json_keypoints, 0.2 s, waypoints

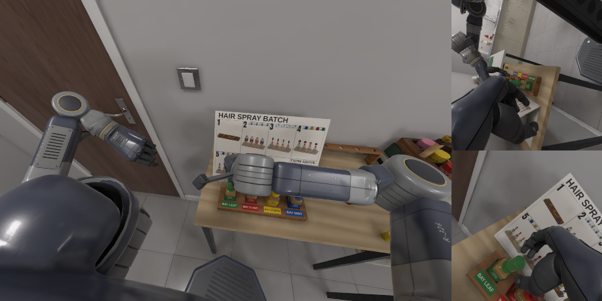R 359 115 154, 4 -3 -100, 83 56 2, 37, tips 15 20 124, 25 73 126, 6 72 125, -10 42 58, -22 41 53. L 301 391 186, 40 -20 -90, 33 94 -6, 19, tips 15 -24 124, 15 -71 126, 7 -44 74, -10 -41 66, -22 -39 60. Base. Camera 105 33 591, 62 26 -74, 39 -92 0
{"right": {"points": [354.0, 118.9, 273.6, 335.6, 99.2, 153.3, 382.6, 131.2, 154.3], "thumb": [15.0, 20.1, 124.2], "index": [24.8, 72.6, 125.5], "middle": [6.1, 71.5, 124.8], "ring": [-9.9, 41.6, 57.6], "little": [-21.9, 40.9, 52.7]}, "left": {"points": [253.4, 415.2, 293.9, 307.6, 409.6, 185.2, 294.9, 373.0, 187.7], "thumb": [14.6, -23.6, 124.2], "index": [14.9, -70.9, 125.8], "middle": [6.6, -43.8, 74.5], "ring": [-10.1, -40.5, 65.6], "little": [-21.7, -39.0, 59.8]}, "base": [0.0, 0.0, 0.000]}

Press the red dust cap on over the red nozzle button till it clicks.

{"right": {"points": [361.8, 97.1, 287.1, 340.3, 75.5, 166.7, 393.1, 110.7, 167.7], "thumb": [15.0, 16.8, 124.1], "index": [24.1, 76.0, 124.8], "middle": [6.0, 76.0, 124.8], "ring": [-9.9, 40.6, 60.6], "little": [-20.9, 39.9, 57.7]}, "left": {"points": [253.6, 415.0, 293.7, 307.9, 409.7, 185.1, 295.0, 372.7, 187.5], "thumb": [14.7, -23.5, 124.2], "index": [14.8, -70.6, 125.8], "middle": [6.5, -43.9, 74.7], "ring": [-10.1, -40.6, 65.0], "little": [-20.9, -38.9, 58.9]}, "base": [0.2, -0.1, 0.000]}
